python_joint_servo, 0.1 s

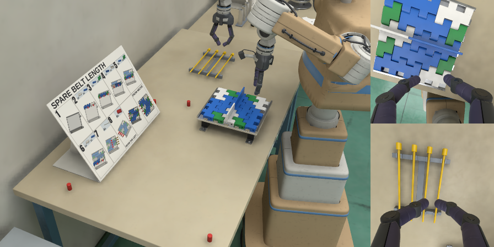R joints 120 33 -128 94 -67 22 -19, 427 -313 981, -1 0 -100, -97 23 1, 9, tips 0 -14 144, 0 12 144. L joints 118 1 -101 120 -69 14 -58, 281 62 1000, 8 -1 -100, 4 -100 1, 40, tips 0 28 146, 0 -29 147. Torso joints 524. Base. Camera 385 1375 1830, 10 -78 -61, -99 -12 0
right.servo_j([2.091, 0.577, -2.238, 1.643, -1.168, 0.391, -0.339])
right.gripper.move(0.009)
right.move_thumb(0.000, -0.014, 0.144)
right.move_index(0.000, 0.012, 0.144)
left.servo_j([2.064, 0.022, -1.757, 2.102, -1.210, 0.245, -1.012])
left.gripper.move(0.040)
left.move_thumb(0.000, 0.028, 0.146)
left.move_index(0.000, -0.029, 0.147)
torso.move(0.524)
base.move(0.000, 0.000, 0.000)

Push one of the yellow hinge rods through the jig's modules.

right.servo_j([2.058, 0.623, -2.228, 1.724, -1.146, 0.315, -0.255])
right.gripper.move(0.012)
right.move_thumb(0.000, -0.018, 0.146)
right.move_index(0.000, 0.018, 0.147)
left.servo_j([2.090, 0.170, -1.792, 2.244, -1.231, 0.151, -1.072])
left.gripper.move(0.019)
left.move_thumb(0.000, 0.016, 0.143)
left.move_index(0.000, -0.011, 0.142)
base.move(0.000, 0.000, 0.001)
